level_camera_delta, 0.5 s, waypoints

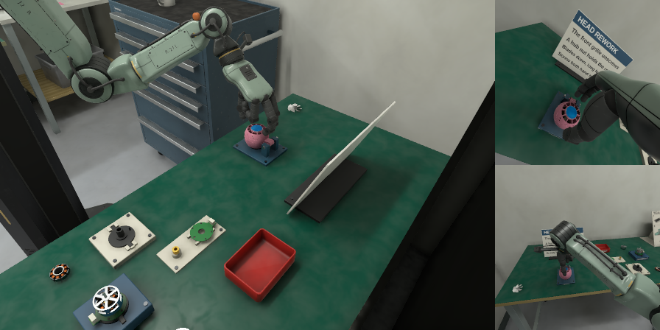R 26 479 734, 0 100 1, 70 1 -71, 79, tips 20 7 149, 31 106 150, 8 105 150, -13 49 80. Base. Camera 569, 0 66 75, 100 -1 0

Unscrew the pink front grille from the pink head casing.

R500520499499576500497t500501500i500498500m500498500r500500500 B500500500
